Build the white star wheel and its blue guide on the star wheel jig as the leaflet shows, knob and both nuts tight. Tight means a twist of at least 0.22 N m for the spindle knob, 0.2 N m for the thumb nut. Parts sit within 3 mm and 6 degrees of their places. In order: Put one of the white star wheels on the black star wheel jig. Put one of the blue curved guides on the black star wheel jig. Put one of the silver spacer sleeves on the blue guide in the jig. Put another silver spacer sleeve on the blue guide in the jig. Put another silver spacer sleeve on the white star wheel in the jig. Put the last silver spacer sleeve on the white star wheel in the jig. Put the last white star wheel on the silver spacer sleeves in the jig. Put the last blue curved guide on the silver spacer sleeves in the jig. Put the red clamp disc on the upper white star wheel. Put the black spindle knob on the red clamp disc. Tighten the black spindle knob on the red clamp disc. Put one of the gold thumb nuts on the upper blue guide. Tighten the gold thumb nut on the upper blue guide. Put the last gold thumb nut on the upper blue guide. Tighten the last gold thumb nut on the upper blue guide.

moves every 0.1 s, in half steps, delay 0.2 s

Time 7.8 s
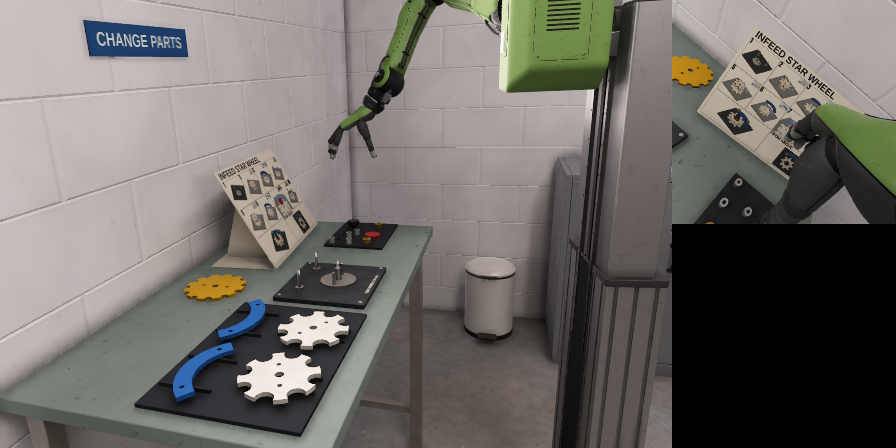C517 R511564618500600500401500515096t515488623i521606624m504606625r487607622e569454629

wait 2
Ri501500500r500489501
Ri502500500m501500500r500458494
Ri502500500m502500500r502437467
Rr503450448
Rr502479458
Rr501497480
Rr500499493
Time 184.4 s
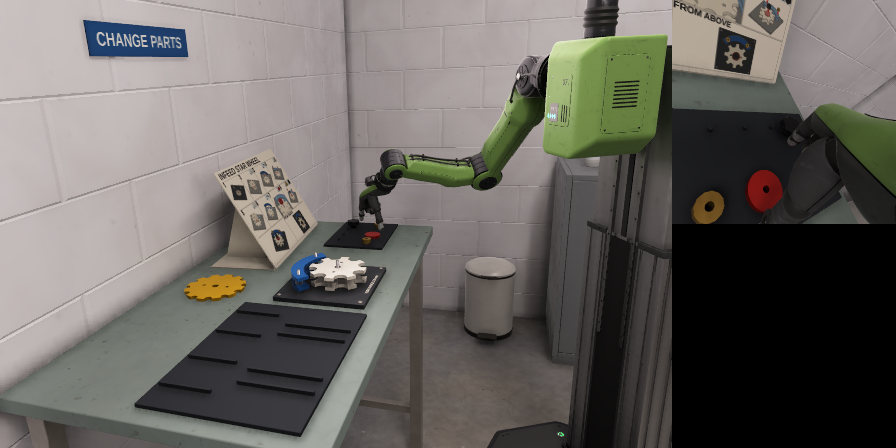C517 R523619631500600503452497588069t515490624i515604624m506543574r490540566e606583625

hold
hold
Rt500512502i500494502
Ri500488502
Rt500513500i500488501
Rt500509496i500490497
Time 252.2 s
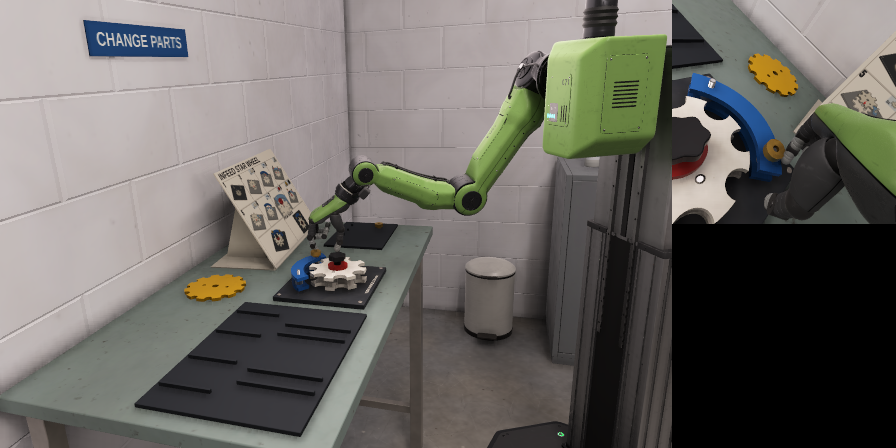C517 R489616568500600502400500500023t515519624i515570625m506543574r490540566e582589580

R511500493i500503501
R510500490498500499500i500503501
R510500487497500501500i500502501
R509502484i501502500
R505502484498500499500
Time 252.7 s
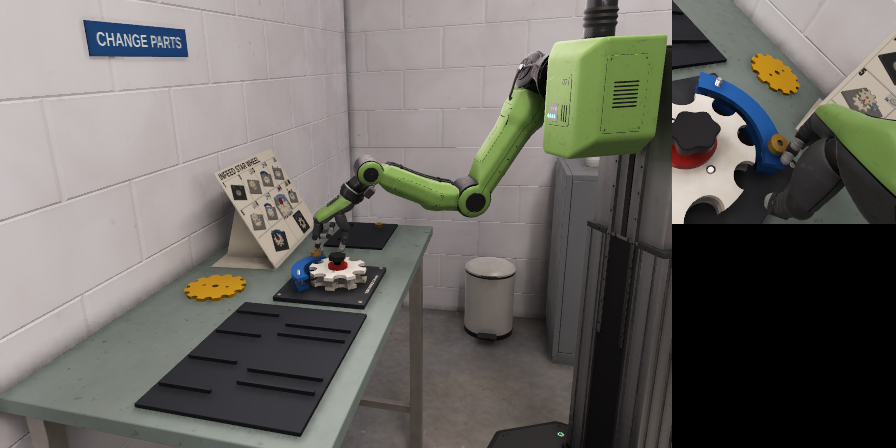C517 R492616567500600501400500500023t515519624i515571625m506544574r490540566e585590580

R502502485497500498500i501503500
R500502484i500504500
R498502483497498501500i500505501
R496502479497498501500i501506501
R493502480i501507501
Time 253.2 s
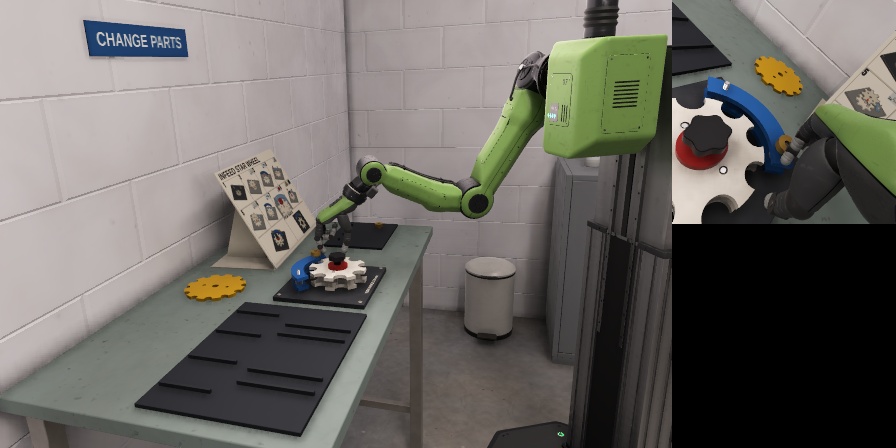C517 R494616564500600499400500500023t515519624i515570625m506544574r490540566e586591579

R494502487498500499500i500508501
hold
Ri500509501
Ri500509500
Ri500510500
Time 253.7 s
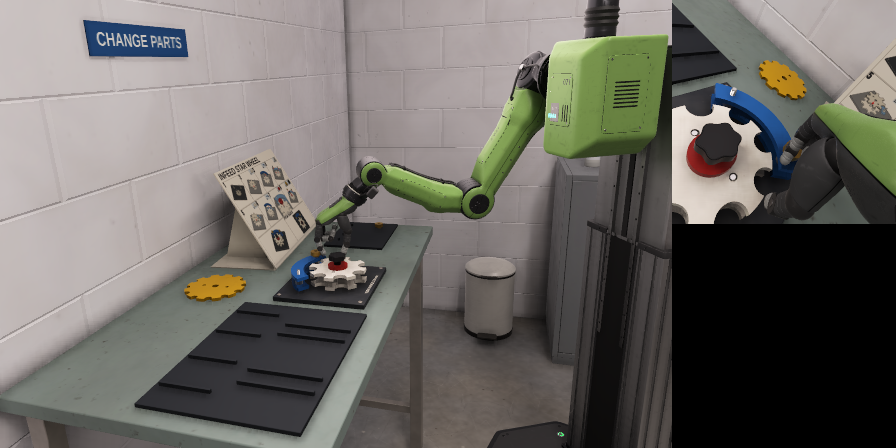C517 R494616562500600497400500500023t515519624i516571625m506544574r490540566e586591577

R500494496502496501500
R504484493504492500500i499511501
R499480495509484501500i499509501
R488482497516476500500
R478492499520472502500i499503500
R472498500521470503500i500495500
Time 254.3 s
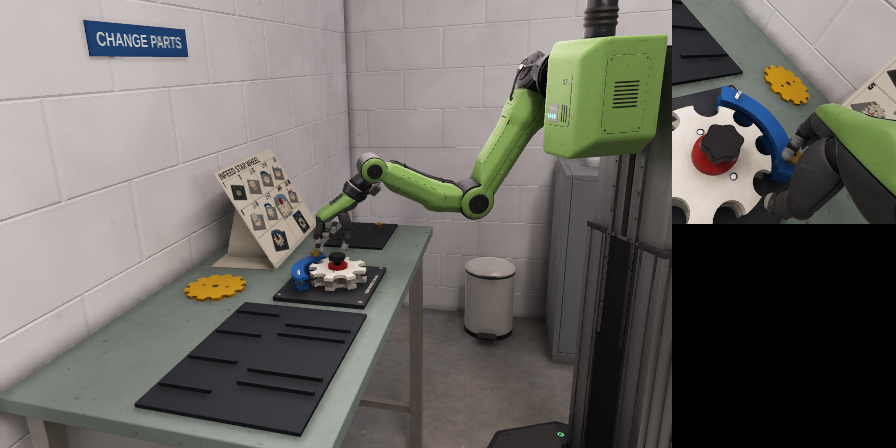C517 R494613561500600502400500492028t515519624i515580626m506544574r490540566e585590577

R470500499522470506500i500493500
R470498499521470508500
R473504498521470508500i500497499
R477508500521470508500
R486516501520472509500
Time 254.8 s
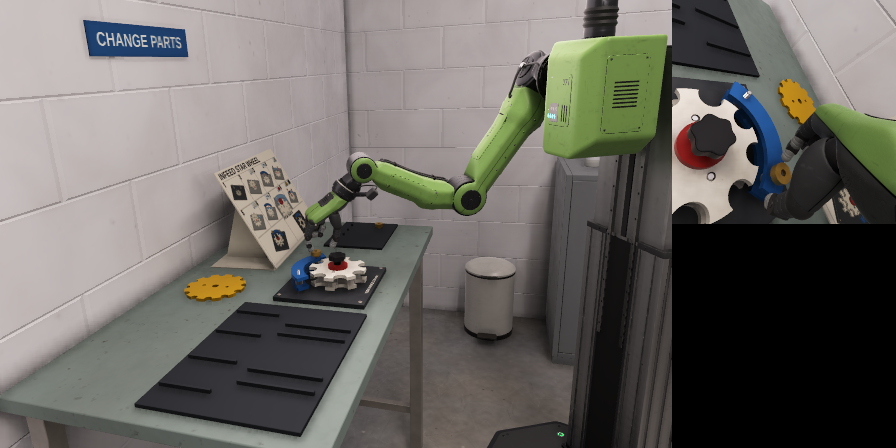C517 R486612562493598521406500465026t515519624i515576626m506544574r490540566e580587575

R495522501519476511500
R500518500511484509500
R500506500504492505500
R500502500502498501500
hold
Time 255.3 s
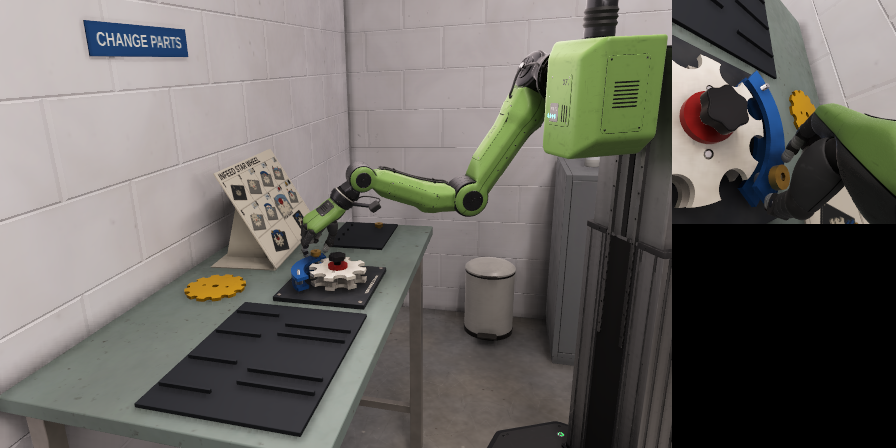C517 R483616562480592532415500447025t515519624i515575625m506544574r490540566e581588574

R500500500t500501500
Rt500504500i500496500
R498498499t500505500
R496500500493508496500t500505500i500496500
R495500501486520492500t500504500i500496500
R495498504480528491500t500504500i500496500
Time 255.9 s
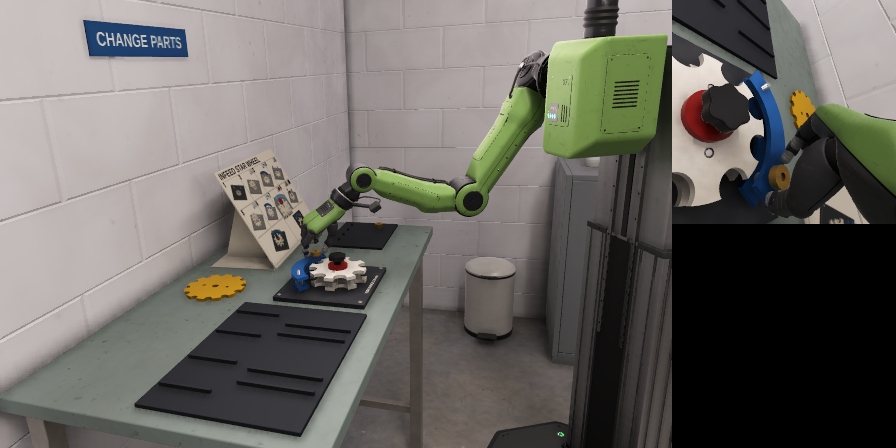C517 R483616563480592533415500447021t515522624i515572625m506544574r490540566e581588574

R498498503480530491500t500504500i500496500
R498498503480528491500t500502500i500496500
R496498502481528493500t500499500i499496500
R496498502481528496500i500496500
R498498503481528496500i500496500
